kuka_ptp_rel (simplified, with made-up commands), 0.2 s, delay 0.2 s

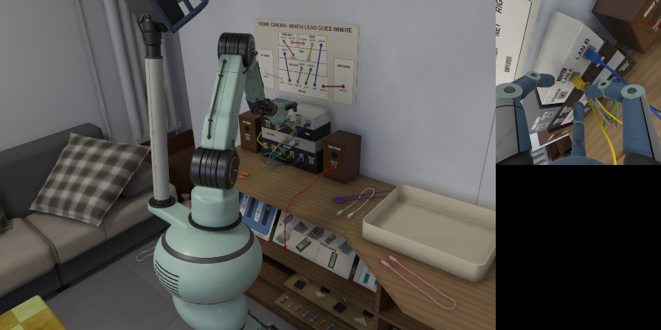R joints -28 26 109 60 -29 137, 602 222 258, 82 0 -58, -58 0 -82, 41, tips 0 -47 140, 16 10 133, -17 10 132. Torso joints 277. Base. Camera -715 -866 923, 61 65 -45, 70 -71 -7

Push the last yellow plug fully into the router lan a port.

PTP_REL {A1 0.23, A2 1.20, A3 -0.48, A4 -1.55, A5 -0.46, A6 1.47}
GRIP(40.9)
